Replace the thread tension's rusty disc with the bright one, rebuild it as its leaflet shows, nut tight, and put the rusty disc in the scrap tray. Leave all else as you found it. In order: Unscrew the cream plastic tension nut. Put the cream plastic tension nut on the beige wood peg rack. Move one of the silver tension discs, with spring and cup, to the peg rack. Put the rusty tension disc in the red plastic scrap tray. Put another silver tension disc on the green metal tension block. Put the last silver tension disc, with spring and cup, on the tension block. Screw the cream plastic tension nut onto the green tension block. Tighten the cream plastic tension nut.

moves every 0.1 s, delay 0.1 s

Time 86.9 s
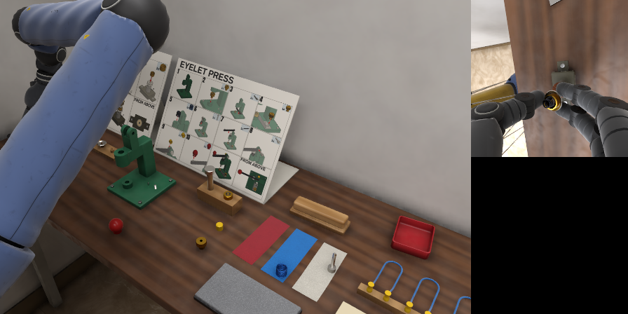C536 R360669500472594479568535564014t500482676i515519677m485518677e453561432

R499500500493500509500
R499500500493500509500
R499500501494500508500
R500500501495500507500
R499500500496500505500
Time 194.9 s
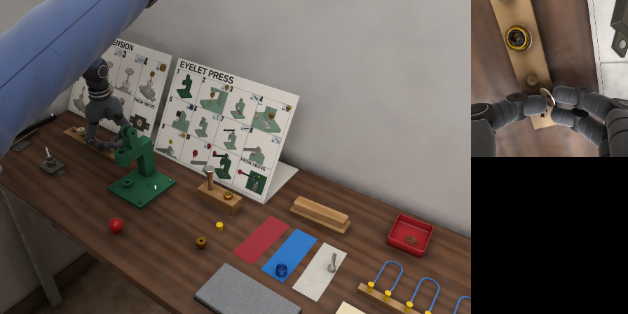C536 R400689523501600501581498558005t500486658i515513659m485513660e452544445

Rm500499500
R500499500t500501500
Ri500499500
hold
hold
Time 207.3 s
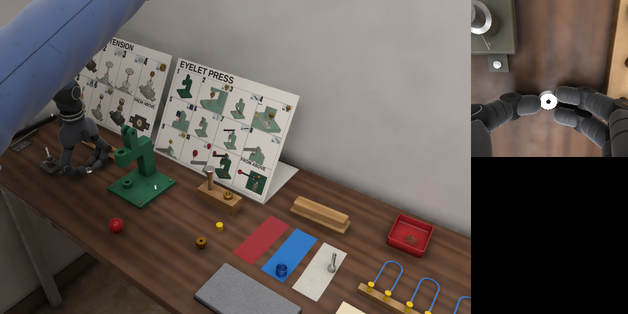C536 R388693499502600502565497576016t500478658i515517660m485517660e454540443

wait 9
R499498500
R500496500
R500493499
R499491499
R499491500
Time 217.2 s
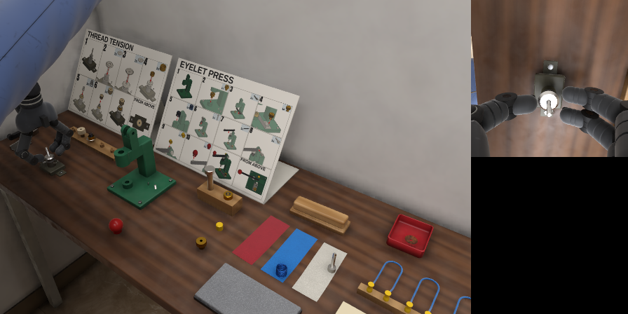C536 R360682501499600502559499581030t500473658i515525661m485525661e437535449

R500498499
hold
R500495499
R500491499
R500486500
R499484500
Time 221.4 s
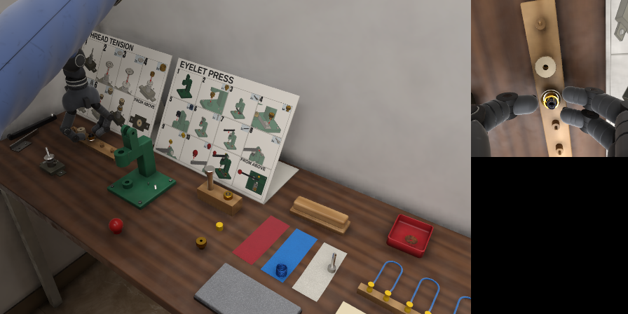C536 R381686533500600499575501566029t500474658i515525661m485525661e435545453

R500502499
R499501499
hold
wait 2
Rt500505500i500494499m500494499
hold
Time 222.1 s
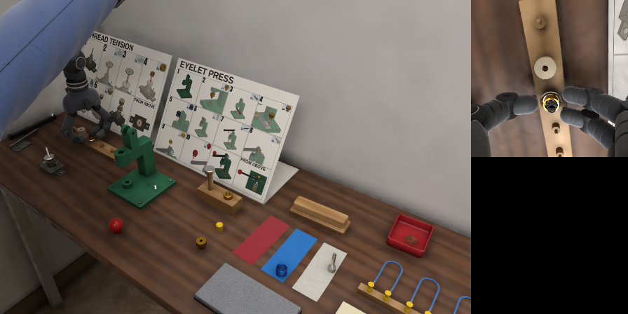C536 R381688533500600499575501566029t500474658i515525661m485525661e435546453

hold
Rt500503500i500495500m500495500
Ri500495500m500495500
Rt500503500
Rt500499500i500495500m500500499
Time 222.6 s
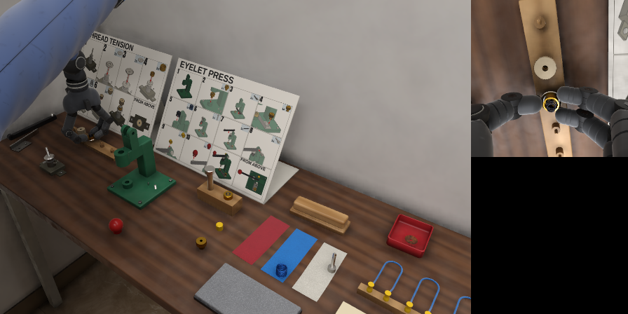C536 R381688533500600499575501566016t500479659i515518660m485518660e435546453

Rt500500499i500499499m500499499
Rt500501499m500498499
Rt500502499i500499499
hold
hold
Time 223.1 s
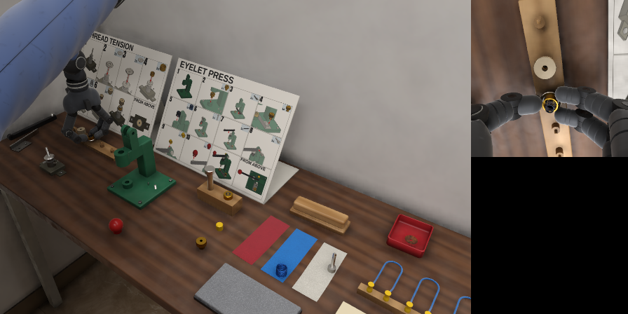C536 R381688533500600499575501566016t500479659i515516660m485518660e435546453

Rm500497499
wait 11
R500498499
R500497500
R500495500
R500494499
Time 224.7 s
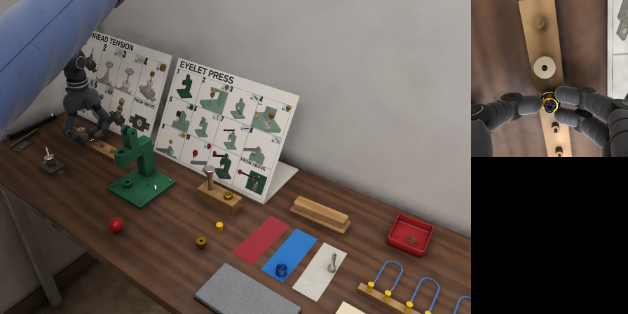C536 R381687533500600499575501566015t500479659i515516660m485517660e435546453

R499493499
R499493499
R499492500
R499492500
hold
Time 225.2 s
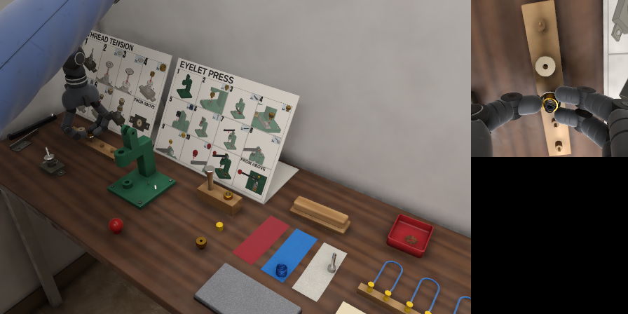C536 R381684533500600499575501566015t500479659i515516660m485517660e435544452

hold
hold
R499500499
R499501499
R500503499
R500504499
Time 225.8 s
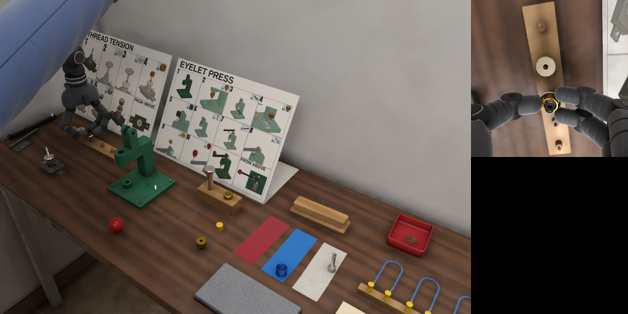C536 R381684533500600499575501566015t500479659i515516660m485517660e435544452

R499504499501500499500
R499504499502500498500
R500503499502500498500
R500503499502500498500
R500502499
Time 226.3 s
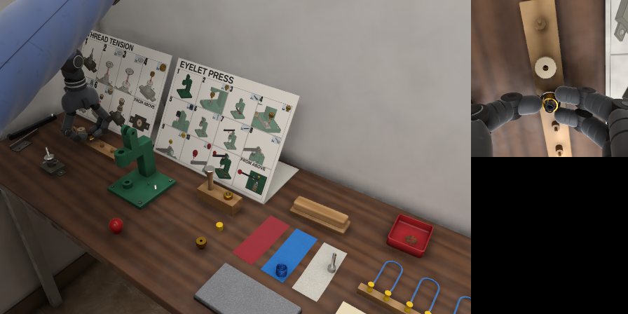C536 R381686533502600501575498566015t500479659i515516660m485517660e435545453

R500501499
hold
hold
Ri500499500
Rt500501500i500499500m500499500
Rt500499500i500501500m500501500
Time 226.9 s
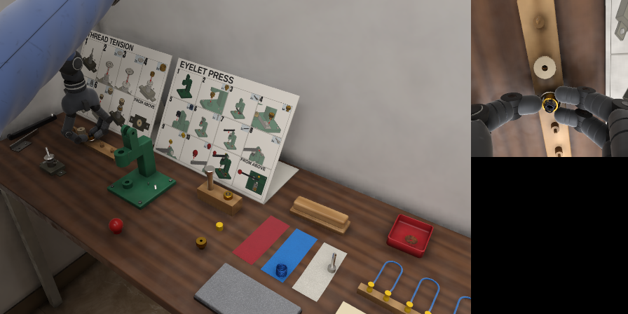C536 R381687533503600502575497566015t500479659i515516660m485517660e434545453

Rt500497500i500503500m500502500
Rt500496500i500504500m500504500
Rt500497500i500506500m500505500
Rt500499500
R499499499m500502500
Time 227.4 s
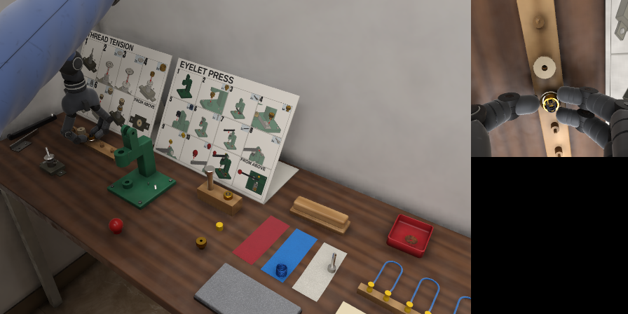C536 R381687533503600502575497566022t500475659i515520660m485521660e434545453

hold
R499500499
hold
R499500500
R499500500
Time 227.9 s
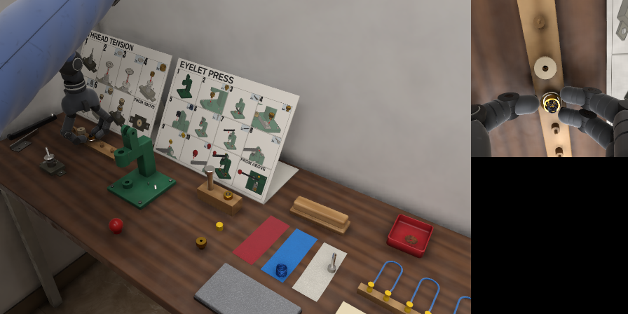C536 R381688533503600502575497566025t500475659i515523660m485523660e434545453

hold
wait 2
Rt500506500i500495500m500495500
R500499499
Rt500506500i500495500m500495500
Rt500499500i500495500m500499500
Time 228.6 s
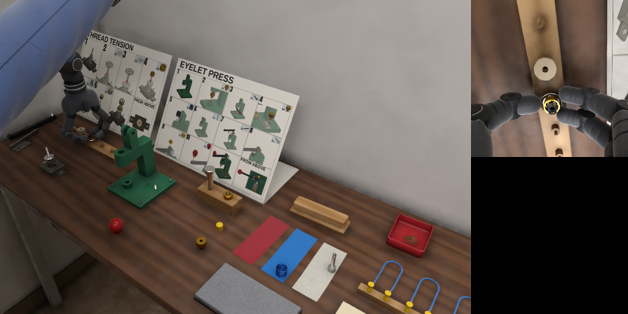C536 R381688533503600502575497566018t500479659i515519660m485520660e434546453

R500499499i500495500
Ri500495500
Ri500495500
Ri500495500
Ri500494500
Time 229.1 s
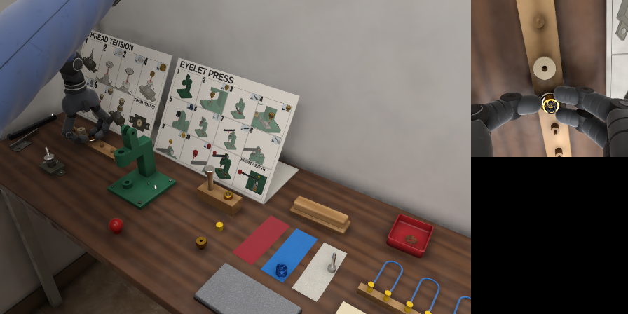C536 R381688533503600502575497566016t500478659i515514660m485519661e434546453

Ri500494499
Ri500494499
Rt500503499i500498498m500498499
hold
Rt500504499m500497499
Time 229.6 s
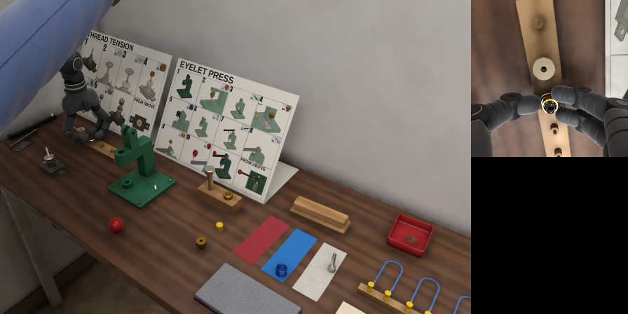C536 R381688533503600502575497566014t500478659i515511661m485519660e434545453

Rm500498499
Rt500502499i500497499
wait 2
Rt500501500i500499500m500499500
Rt500500501i500501500m500500501
Rt500498500i500502500m500502500
Rt500497500i500503500m500503500
Rt500495500i500504500m500505500
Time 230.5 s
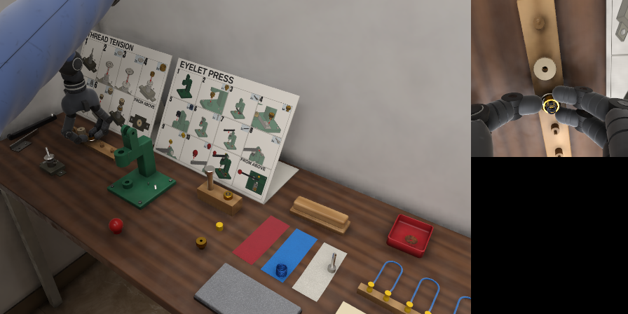C536 R381688533503600502575497566014t500479659i515513660m485519661e434545453

Ri500505500
Rt500498500m500502500
Ri500503500
Rt500501500i500505500
hold
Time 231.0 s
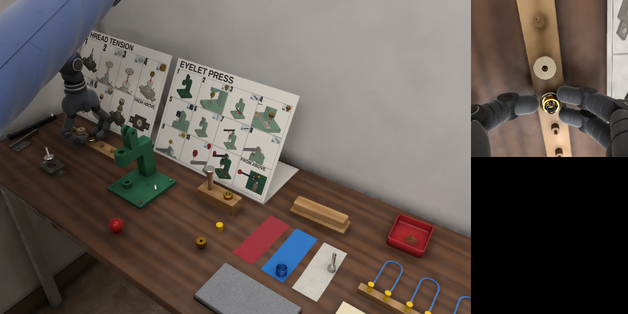C536 R381688533503600502575497566024t500475659i515518660m485523661e434546453

Rm500499499
R500498499
R501498499
hold
R500499498
